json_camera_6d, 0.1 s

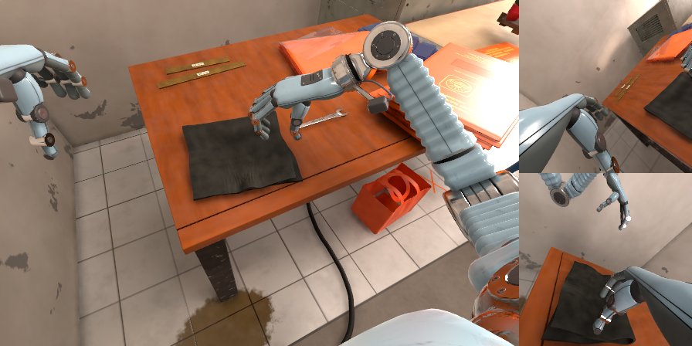R 47 -87 563, 1 62 78, -99 -9 9, 52, tips 16 55 128, 25 124 127, 7 123 127, -11 124 123, -28 127 106. L -293 -85 389, 0 61 79, 13 78 -61, 108, tips 16 -23 126, 25 -155 127, 7 -155 127, -11 -156 122, -28 -156 103. Camera 476, 0 -62 -79
{"right": {"position": [0.047, -0.087, 0.563], "rotation": [-0.128, 0.777, -0.617, -0.992, -0.091, 0.091], "gripper": 0.052, "thumb": [0.016, 0.055, 0.128], "index": [0.025, 0.124, 0.127], "middle": [0.007, 0.123, 0.127], "ring": [-0.011, 0.124, 0.123], "little": [-0.028, 0.127, 0.106]}, "left": {"position": [-0.293, -0.085, 0.389], "rotation": [0.992, -0.101, 0.080, 0.129, 0.783, -0.609], "gripper": 0.108, "thumb": [0.016, -0.023, 0.126], "index": [0.025, -0.155, 0.127], "middle": [0.007, -0.155, 0.127], "ring": [-0.011, -0.156, 0.122], "little": [-0.028, -0.156, 0.103]}}

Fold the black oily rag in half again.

{"right": {"position": [0.056, -0.090, 0.571], "rotation": [0.011, 0.783, -0.622, -1.000, 0.013, -0.001], "gripper": 0.053, "thumb": [0.016, 0.055, 0.128], "index": [0.025, 0.124, 0.127], "middle": [0.006, 0.123, 0.128], "ring": [-0.011, 0.124, 0.123], "little": [-0.028, 0.127, 0.106]}, "left": {"position": [-0.293, -0.084, 0.389], "rotation": [0.992, -0.101, 0.079, 0.129, 0.782, -0.609], "gripper": 0.108, "thumb": [0.016, -0.023, 0.126], "index": [0.025, -0.155, 0.127], "middle": [0.007, -0.155, 0.127], "ring": [-0.011, -0.156, 0.122], "little": [-0.028, -0.156, 0.103]}}
